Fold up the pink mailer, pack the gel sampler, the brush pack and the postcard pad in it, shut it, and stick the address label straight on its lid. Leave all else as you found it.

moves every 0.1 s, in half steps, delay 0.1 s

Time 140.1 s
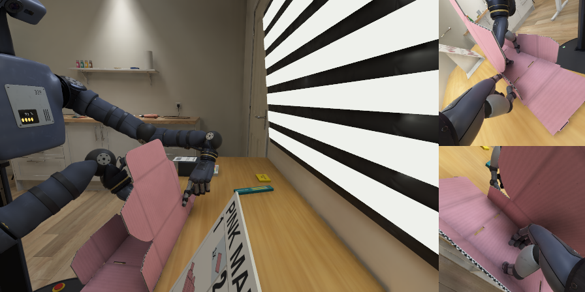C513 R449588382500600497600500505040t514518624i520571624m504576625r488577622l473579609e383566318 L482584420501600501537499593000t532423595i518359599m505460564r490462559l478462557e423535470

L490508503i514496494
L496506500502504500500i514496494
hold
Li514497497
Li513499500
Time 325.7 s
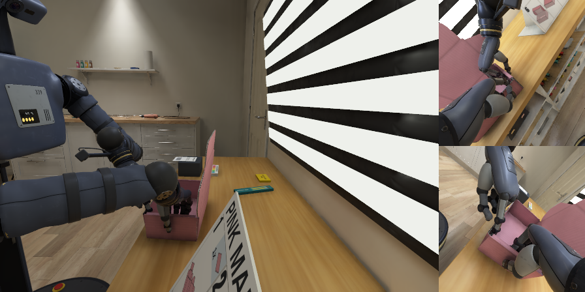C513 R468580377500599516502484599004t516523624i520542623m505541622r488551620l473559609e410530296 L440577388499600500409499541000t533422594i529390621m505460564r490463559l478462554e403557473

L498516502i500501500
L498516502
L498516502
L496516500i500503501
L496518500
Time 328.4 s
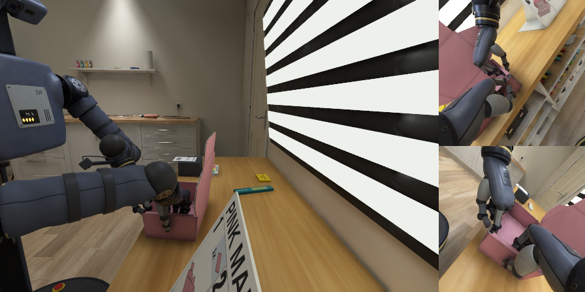C513 R468580377500599516501484599004t517523624i521543623m505542622r488551620l473559609e410530296 L441582389499600500408499540000t533422594i529396624m505459564r490462559l478462554e400559474

L496456496i500510502m500501500r500501500
L498456494i500507502m500501499r500501499
L498458494i500505501
L499464490i500503501
L503470486i500501500
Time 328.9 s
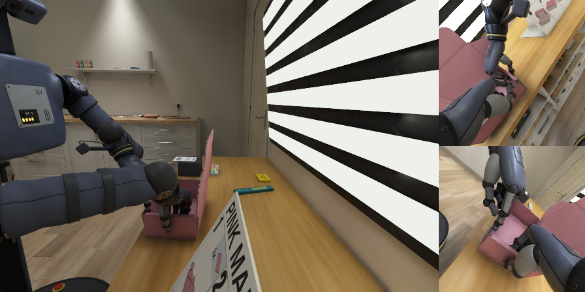C513 R468580377500599516501484599004t516523624i520542623m505542622r488551620l473559609e410530296 L441571389499600500409499541000t533422594i529401625m505460564r490462559l478462554e404556471

L505480486
Li500493498
Li500492497
L500500500i500493497
Li500493497
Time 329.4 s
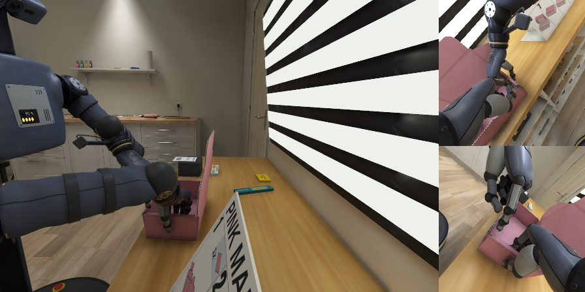C513 R468580377500599516501484599004t516523624i520542623m504542622r488551620l473559609e410530296 L441568386499600500409499541000t533422594i529396624m505460564r490462559l478462554e407555468

hold
hold
hold
hold
hold
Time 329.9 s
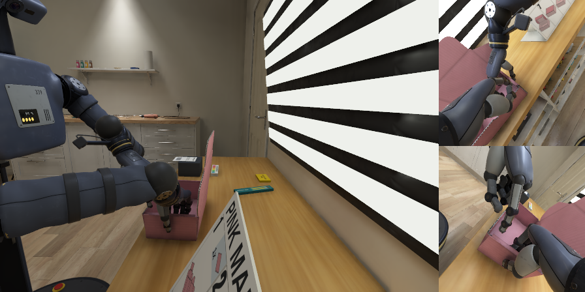C513 R468580377500599516501484599004t516523624i520542623m504542622r488551620l473559609e410530296 L441568386499600500409499541000t533422594i529390621m505460564r490462559l478462554e407555468

L506502494
L509504487
L507506487
L506508494
L504506498
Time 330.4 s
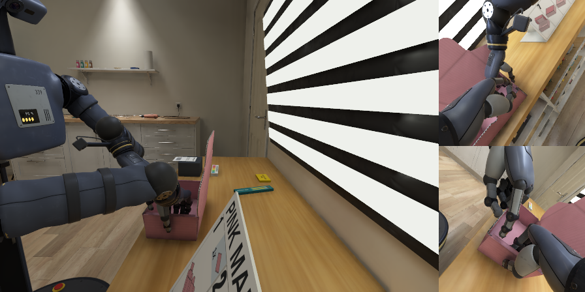C513 R468580377500599516501484599004t516523624i520542623m504542622r488551620l473559609e410530296 L443569384499600500409499541000t533422594i529390621m505460564r490462559l478462554e407554466

hold
hold
hold
L500506500
L500512500
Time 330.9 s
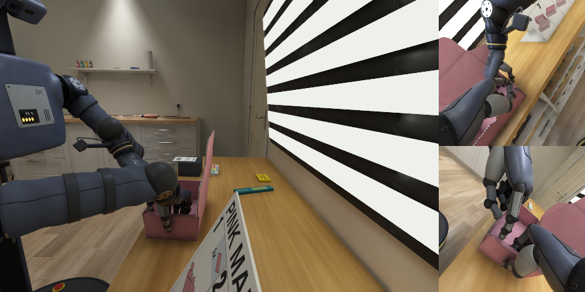C513 R468580377500599516501484599004t516523624i520542623m504542622r488551620l473559609e410530296 L443569384499600500409499541000t533422594i529390621m505460564r490462559l478462554e407555466

L500514500
L502514500
L502516500
L500516502
hold
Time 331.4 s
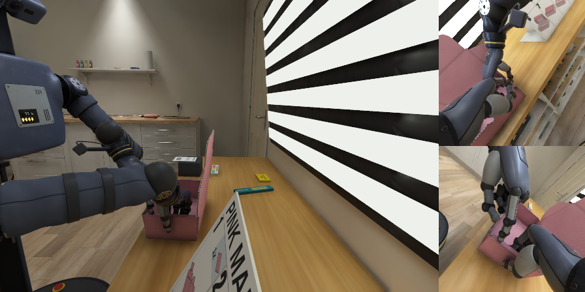C513 R468580377501599516501484599004t516523624i520542623m505542622r488551620l473559609e410530296 L443571384501600499409501542000t533422594i529389621m505460564r490462559l478462554e406555467

L502514502i500502501
L502514502i499503502
hold
L502516504i499504502
hold
hold
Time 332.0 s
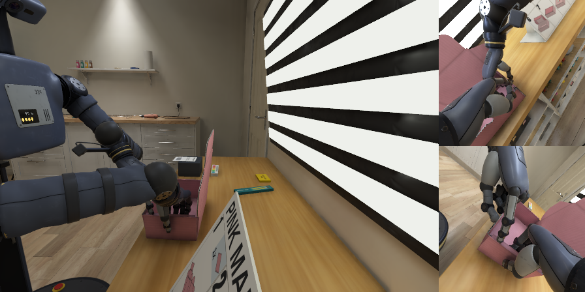C513 R468580377501599516501484599004t516523624i520542623m505542622r488551620l473559609e410530296 L443571384502600498409502542000t533422594i529388621m505460564r490462559l478462554e405556467

L502516502
hold
Li499504502
hold
hold
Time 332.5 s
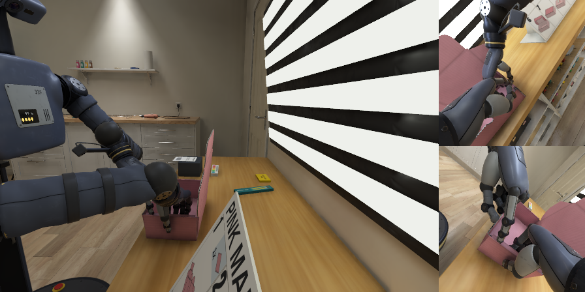C513 R468580377501599516501484599004t516523624i520542623m505542622r488551620l473559609e410530296 L443571383502600498409503542000t533422594i529388621m505460564r490462559l478462554e405556468

L502518504i499506502
L500518506
L499518508i499506501
L499518508i498505501
L499518508i498507502
L499516508i498507503
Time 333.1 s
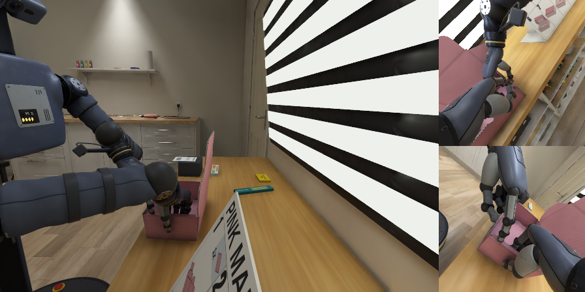C513 R468580377500599516501484599004t516523624i520542623m504542622r488551620l473559609e410530297 L443572384502600498409503542000t533422594i530387619m505460564r490462559l478462554e405556468

L499516508i498509504
L498518506i497510504
Li497509504
L500518504i497510504
Li497511504
Li497512504
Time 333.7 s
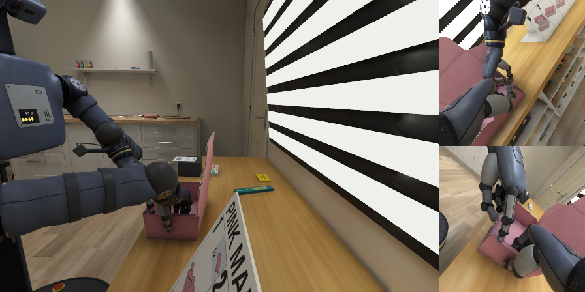C513 R468580377501599516501484599004t516523624i520542623m504542622r488551620l473559609e410530297 L442572385502600498409503542000t533422594i530385619m505460564r490462559l478462554e404556469

Li497513505
hold
Li497513505
Rt500516496i498489494m501494496 Li497515505
R500502500t500512497i499491496m501496498r500501501 L500520506i496516505
R500502502t500510498i499493497m500497499l499501500 Li496517505
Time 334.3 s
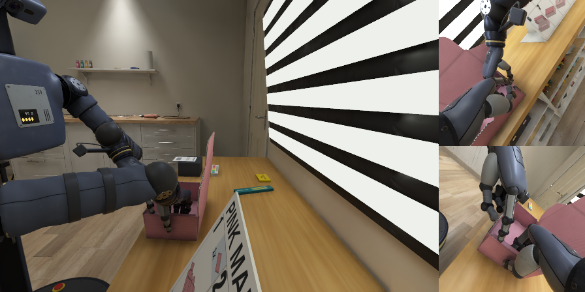C513 R468580377501599516501484599004t516523624i521543623m504543622r488551620l473559609e410530297 L442572385503600497409504542000t533422594i529386620m505460564r490462559l478462554e404556469

Rt500508498i499494497m501498499 Li496517505
Rt500507499i500495498 Li497517505
Rm501499499 Li497517505
Rt500507499i499496498 Li497518505
Rt500511498 Li497518506
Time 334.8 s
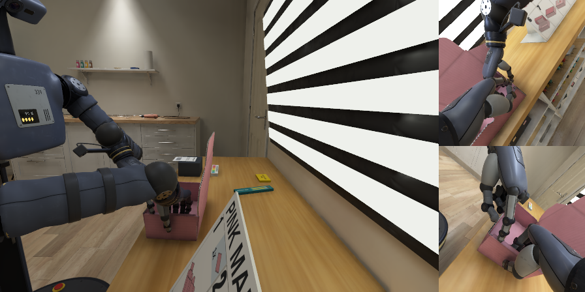C513 R468580377501599516501484599006t516522624i521543623m505543623r488552621l472560609e410530297 L443572385503600497409504542000t533422594i529387620m505460564r490462559l478462554e404556469

Rm500499500 Li497519506
Rt500510499 L496524506i497520506
Rt500509499 L497528508
Rt500508499 L495532510
L495532512i497520505
L495534512
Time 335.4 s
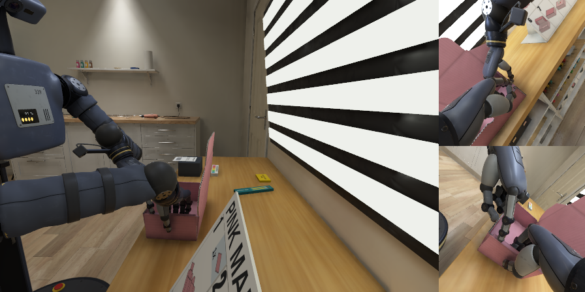C513 R468580377501599516501484599006t515523624i520544623m505544624r488552621l472560609e410530297 L443572385504600496409505542000t533422594i529387620m505460564r490462559l478462554e404557470

L495534512i496522506
L495534512i495524506
L495534512
L495536512i494526507
L495536512
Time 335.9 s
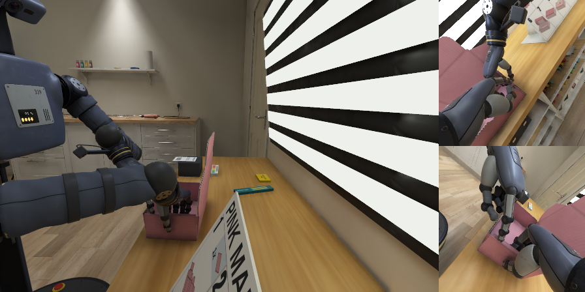C513 R468580377501599516501484599006t515523624i520544623m505544624r488552621l472560609e410530297 L442573386505600495410507542000t533422594i531385619m505460564r490462559l478462554e403557472

hold
Li494528507
Li494529507
Li493530507
hold
L497538512i493531507
L497544512i493532507
L495548512
L495550514i493533507
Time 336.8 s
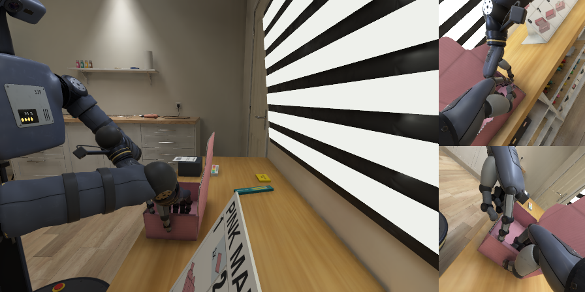C513 R468580377501599516501484599006t515523624i520544623m505544624r488552621l472560609e410530297 L442573386506600494410508542000t533422594i530385619m505460564r490462559l478462554e402558472

L495552516i493533508
L495552516
L495554516
L495554516
L495556516
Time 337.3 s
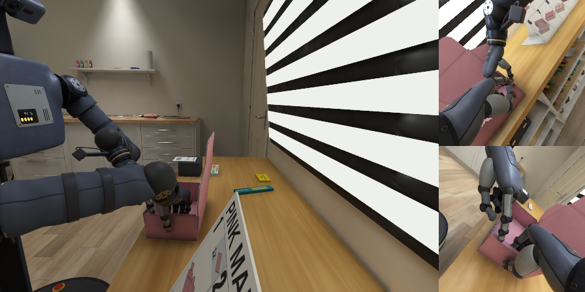C513 R468580377501599516501484599006t515523624i520544623m505544624r488552621l472560609e410530297 L442574386508599493410510543000t533422594i530383618m505460564r490462559l478462554e401558474

L495556516
L495556518
L495556516
L497556516
L497558516
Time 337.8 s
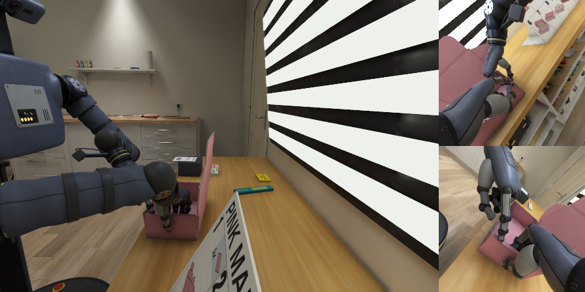C513 R468580377501599516501484599006t515523624i520544623m505544624r488552621l472560609e410530297 L441575386509599492410512543000t533422594i530380617m505460564r490462559l478462554e400559475

hold
Rt502509498 L497558516
hold
hold
L504544506
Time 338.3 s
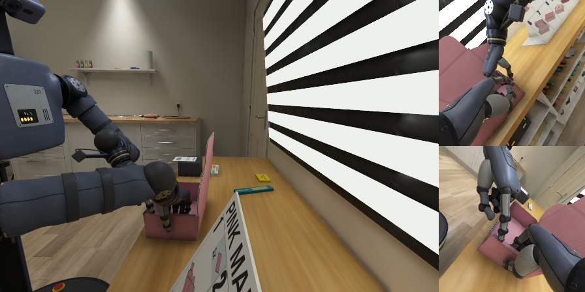C513 R468580377501599516501484599006t515523624i520544623m505544624r488552621l472560609e410530297 L441575386510599492410512543000t533422594i530380616m505460564r490462559l478462554e399559475

L508530495
L508516495i493537509
L504508502i495536507
L501496508i496535506
R502502502 L497488510
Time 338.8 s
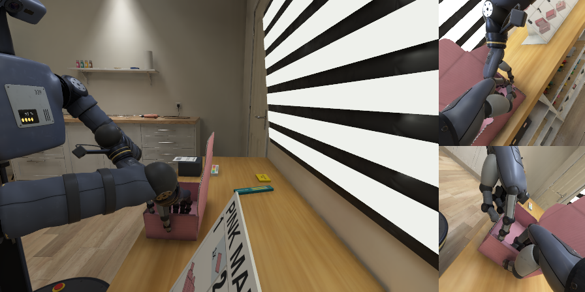C513 R468580377500599517501483599005t516524624i520545624m505544624r488552621l472560609e410530297 L443572384505600496409506542000t533422594i526393622m505460564r490462559l478462554e403557470

L497496508i497525503
Li501497500
Li502492499
Li502491499
Rt501512498i500493497 L502498502i503491499
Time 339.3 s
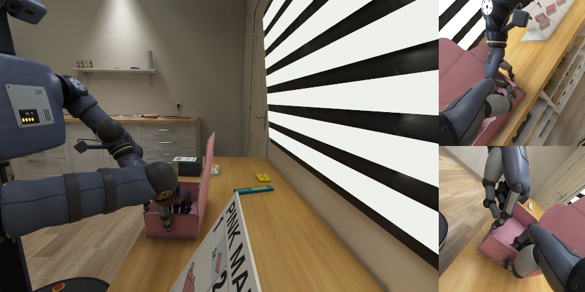C513 R468580377501599516501484599005t516524624i520545624m505544624r488552621l472560609e410530297 L442570386500600500409500541000t533422595i525411626m505460564r490462559l478462554e405556468

R504502500t502526492i499488494m500495497r500498499 L504480504500498500500i503492499
R506502500500498500500t504539484i497481489m501491494r501496498l500499500 L508460505500494496500i503488497e520484497
R508502501t504540483i496480488m501490493 L513450507500492496500i502489497e536466503
R508502501i497479488 L515444511498494496500i501490497e549448514
R510502501m502489493l500499500 L519442515498494496500i500494498e554438522
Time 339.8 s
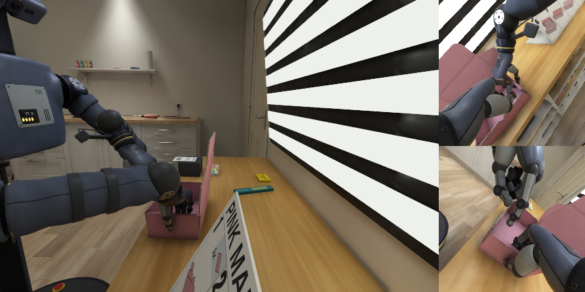C513 R469580377500599516501484599003t516527623i521545624m504545624r488549619l472560609e410530297 L444561387502600499407502538000t533422594i529395623m505460564r490462559l478462554e410552468

R510500499500498500500m501488492 L521438517498492494500e552434520
R510500499 L525438516498490494500
R512500499 L527438518498490494500
R512500499500498500500 L531438518500490494500e522464500
R512500501t504537484i497477487m501487491l500499500 L536436519500490494500
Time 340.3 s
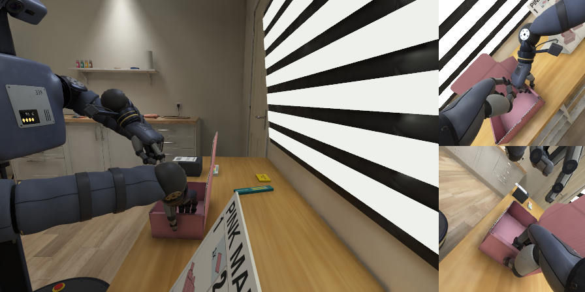C513 R472580377500599516500484599003t516527623i521546624m504546624r489549619l472559609e412530299 L451545392507600497405508530000t533422594i528390621m505460564r490462559l478462554e421538471

R512500501 L544434523500488494500
R510500499 L550432526499488492500
R510500499500498500500t504537484m501486491l500499500 L554434528499488492500
R512500501 L558440528499488492500
R512500501 L562448528497486492500
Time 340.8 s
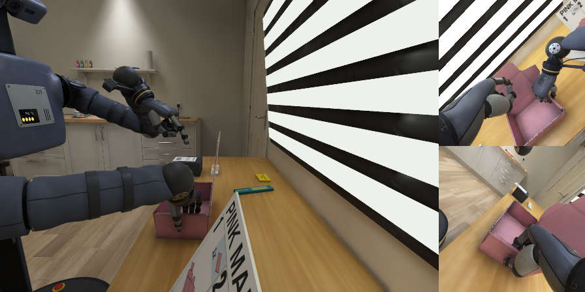C513 R476580377499599516498484599003t516527624i521546624m505545624r489549619l472557609e415530303 L466525399515599498403515518000t533422594i528390621m505460564r490462559l478462554e428525471

R512500499500498500500 L564458525497486492500
R512500499m502486490l500499500 L564470523500488494500
R512500499502498498500 L566480519500490494500
R510500499 L565486517500492496500e508478503
R510500499500498500500 L567490517500492498500
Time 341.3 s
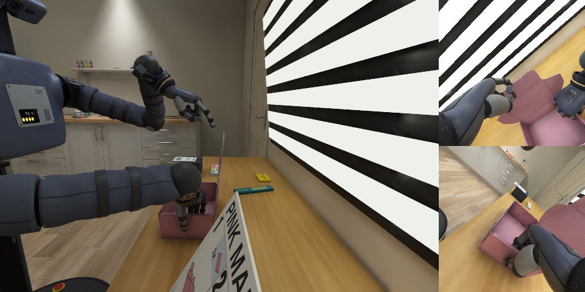C513 R479580377500599517496483599003t516527624i521546624m504545624r489549619l472556609e416529305 L482518404519598499402519508000t533422594i528390621m505460564r490462559l478462554e430520472

R510500501t503536484i497477486m502485489l500499500 L567494517500492498500
R510500501500498500500 L565496513500494498500
R508500499 L563496511500494500500
R508500499 L561496510500494500500
R508500499 L557498508500494498500
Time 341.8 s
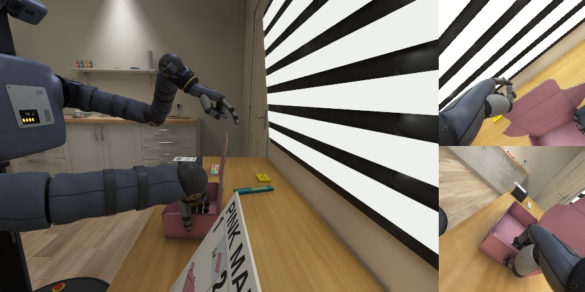C513 R481580377499599516495484599003t516527623i521545624m504545624r489549619l473555609e418529307 L500516408519598500402519502000t533422594i528390621m505460564r490462559l478462554e432515470

R506500500500498500500t503536485m502484488l500499500 L548500505
R504500500 L528500504500498498500
hold
hold
hold
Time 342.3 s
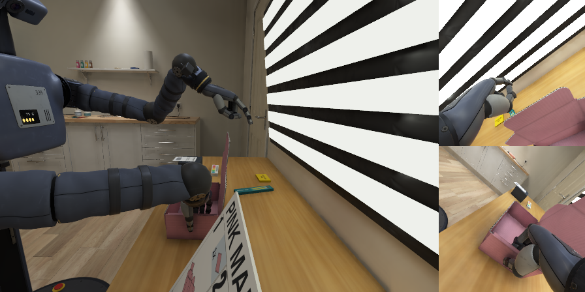C513 R482580377499599516494484598003t516527624i521545624m504545623r489549619l473555609e419529309 L508516409520598501402520500000t533422594i528390621m505460564r490462559l478462554e433512466

hold
Lt500506508i499500501m500501504r500500501
L500500500t497526523i497503502m500499525r500503514l501503505
Ri497476486m502484488l500499500 Lt491563532i494503503m499474553r499491545l502503526
Lt486570523i494504502m499441555r497454561l498480550
Lt486563507m499443535r498430547l493440545
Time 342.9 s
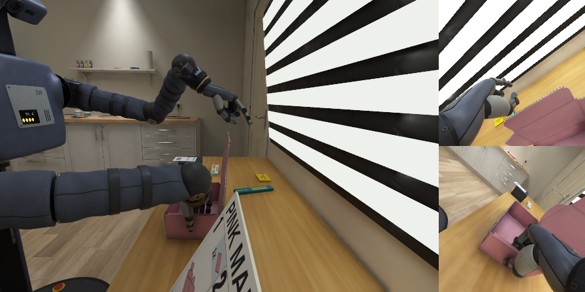C513 R482580377499599516494484598003t516527624i521545624m504545623r489549619l473554609e419529309 L508516409520598501402520500005t530446617i525392623m505459591r490466576l479466562e433512466

Lt490537497r499439519l492433522
Lt495519496m500483500r500469500l497456500
Lm500489499r500490498l500485495
Ll500493496
Ll500495497
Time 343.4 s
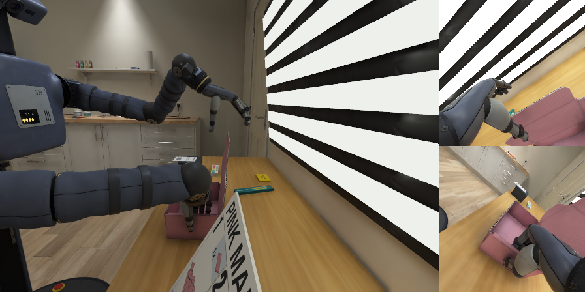C513 R482580377499599516494484599003t516527624i521545624m504544623r489549619l473554609e419529309 L508516409520598500402520500096t516511623i521394624m504397626r488395622l472401605e433512466

L500502500t499495501i500511501m500507500r500505500l500505502
L500512500t499489501i500517501m500513500r500512500l500511505
L498524500t500487501i500515501m500513500l500512504
L498530500t500488500i500513500m500512500r500510499l500513502
Rt503536485i497476485l500499500 L498532500500502498500t500489500i500513500m500512500r500511500l500508500
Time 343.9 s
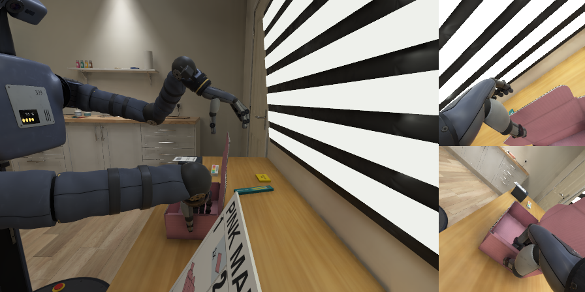C513 R482580377499599516494484599003t516527624i521545624m504544623r489549619l473554609e419529309 L508520409520598500402520500076t515500625i521411625m504407625r488405622l473412609e432514467

L498532500t500488500i500506500m500512500r500511500e493516515
L498532502t500489500i500505500m500506500r500512500l500502500
L498528502t500497500m500505500r500505500
L498524500498502500500t500497500m500503500r500505500
Lt500496500i500503500m500502500
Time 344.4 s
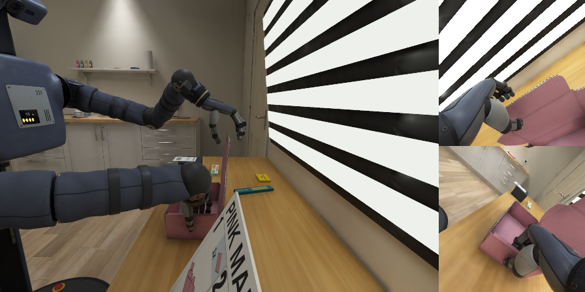C513 R482580377499599516494484599003t516527624i521545624m504544623r489549619l473553609e419529309 L508527409521598500402521501051t515486625i521421625m504419625r488419622l473419609e431518469

Lt500501500i500501500r500501500
L500500500t500494499i500504500m500502500r500501500
Lt500499500i500499500m500501500
Ri496475484l500499500 Lt500495500i500505500m500505500r500505500l500504500
Lt500496500i500505500r500505500
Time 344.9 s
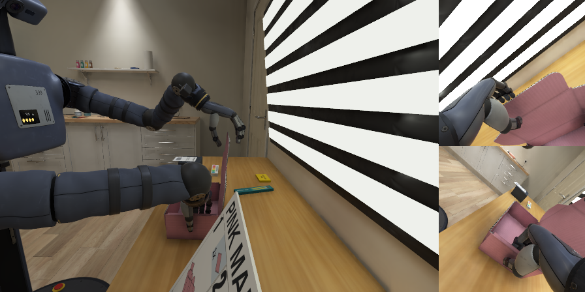C513 R482580377499599516494484599003t516527624i521545624m504544623r489549619l473553609e419529309 L508529409521598499402521501044t515482624i521424625m504423625r488422622l473420609e430519470

Lm500505500r500505500l500504500
Lt500496500i500505500m500505500r500505500l500504500
Lt500496500i500505500m500505500r500505500l500504500
Li500505500m500505500r500505500l500505500
Lt500496500i500505500m500505500r500505500l500505500
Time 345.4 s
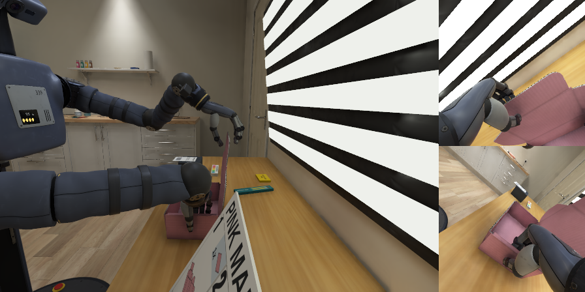C513 R482580377499599516494484599003t516527624i521545624m504544623r489549619l473552609e419529309 L508529409521598499402521501032t515477624i521431625m504430625r488429622l472426609e430519470

Lt500496500i500505500m500505500r500505500l500505500
Lt500496500i500505500m500505500r500505500l500505500
Lt500496500i500505500m500505500r500505500l500505500
Lt500496500i500505500m500505500r500505500l500505500
Lt500496500i500505500m500505500r500506500l500505500
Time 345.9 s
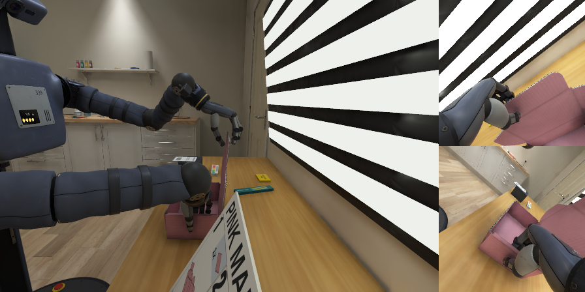C513 R482580377499599516494484599003t516527624i521545624m504544623r489549619l473552609e419529309 L508529409521598499402521501019t515472624i521439625m504437625r488437622l472434609e430519470

Lt499495500i500505500m500505500r500506500l500506500
Lt499495500i500505500m500505500r500506500l500506500
Lt500495500i500506500m500505500r500506500l500506500
Lt500495500m500505500r500505500l500506500
Lt500495500m500505500
